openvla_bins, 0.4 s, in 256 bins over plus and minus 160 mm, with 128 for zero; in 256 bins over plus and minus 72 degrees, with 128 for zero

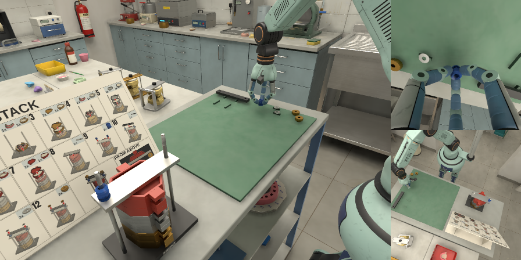R 260 -118 955, 5 84 53, -62 -39 68, 15, tips 0 -15 146, 13 8 146, -13 7 147. Base. Camera 476, -5 -84 -53

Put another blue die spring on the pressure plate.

98 125 74 127 116 121 0 128 128 128 128 128 128 128 128 128 128 128 128
